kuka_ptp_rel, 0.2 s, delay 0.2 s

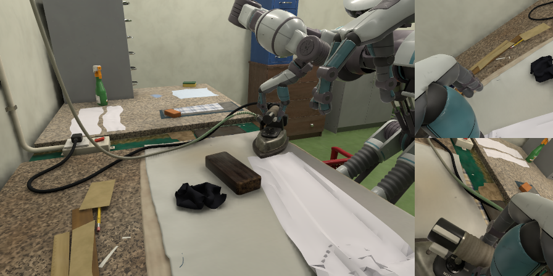R joints 150 20 -106 128 -96 102 -34, 567 8 108, -1 0 -100, 73 -68 0, 12, tips 22 33 153, 30 66 155, 6 65 153. L joints 92 66 -15 110 70 -102 25, 678 469 290, 0 0 -100, -100 0 0, 119, tips 21 13 152, 30 -130 154, 6 -130 154. Torso joints 282. Camera 1053 833 402, -27 -89 -37, -96 29 -2

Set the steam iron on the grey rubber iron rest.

R: PTP_REL {A1 1.16, A2 0.44, A3 1.44, A4 -0.10, A5 1.59, A6 0.82, A7 -0.89}
R: GRIP(0.0)
L: PTP_REL {A1 -0.08, A2 0.16, A3 0.18, A4 0.23, A5 0.16, A6 -0.02, A7 0.12}
